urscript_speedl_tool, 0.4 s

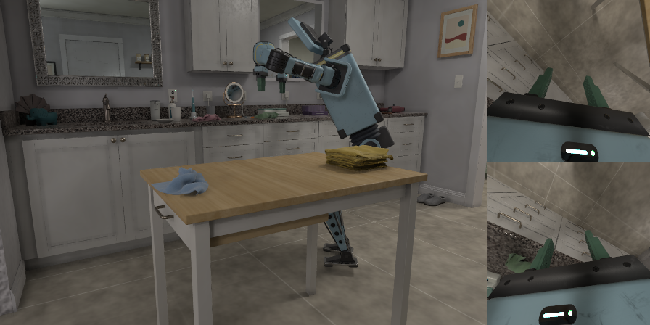R 275 -69 2378, -1 100 0, -35 0 -94, 60. L 101 -70 1911, 0 100 0, -35 0 -94, 60. Base. Camera 1017, 0 18 98, 100 1 0

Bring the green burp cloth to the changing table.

speedl(in_tool([0.000, 0.000, 0.000, 0.00, 0.00, 0.00]), a=5) # right
rq_move(116) # right
speedl(in_tool([0.000, 0.000, 0.000, 0.00, 0.00, 0.00]), a=5) # left
rq_move(115) # left
set_base([0.033, -0.066, -0.088])
